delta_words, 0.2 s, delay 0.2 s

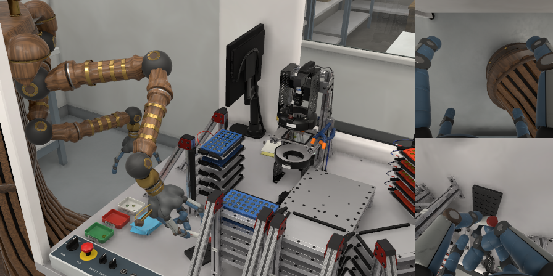R -76 1043 1226, 49 87 -4, 4 2 100, 12, tips 0 -18 179, -26 0 114, 0 14 177, -60 0 179. L -342 1264 1940, 0 100 0, 23 0 -97, 195, tips 0 110 179, 110 0 179, 0 -110 179, -110 0 179. Camera 1950, 0 49 87, 100 1 0

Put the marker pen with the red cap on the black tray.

R right 4 down 10 away 2 tipaway 1 cw 1 tipright 1 close 12t500504498i500500500m500495497r500500500 L right 0 tipaway 0
